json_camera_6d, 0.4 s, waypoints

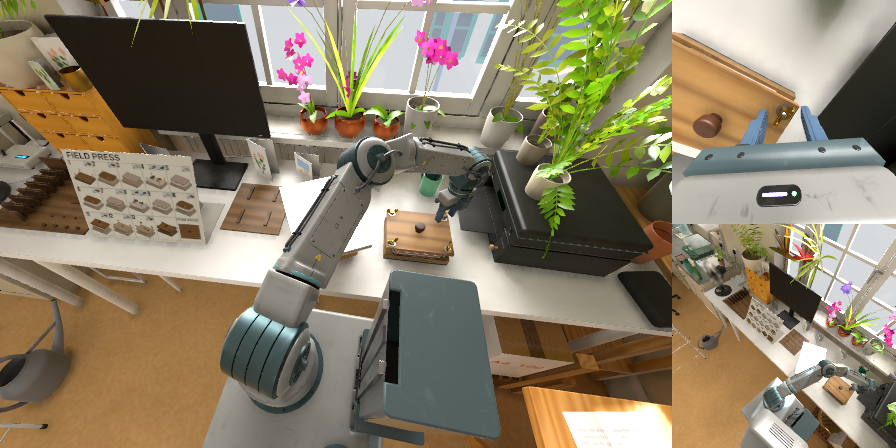R 370 -28 884, 0 61 79, 90 -35 26, 47. Base. Head -80 53. Camera 773, 0 -61 -80
{"arm": {"position": [0.370, -0.028, 0.884], "rotation": [-0.436, -0.715, 0.546, 0.900, -0.346, 0.265], "gripper": 0.047}, "base": [0.000, 0.000, 0.000], "head": [-1.400, 0.919]}

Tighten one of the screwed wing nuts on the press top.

{"arm": {"position": [0.370, -0.029, 0.884], "rotation": [-0.958, -0.227, 0.174, 0.287, -0.762, 0.580], "gripper": 0.047}, "base": [0.000, 0.000, 0.000], "head": [-1.400, 0.919]}
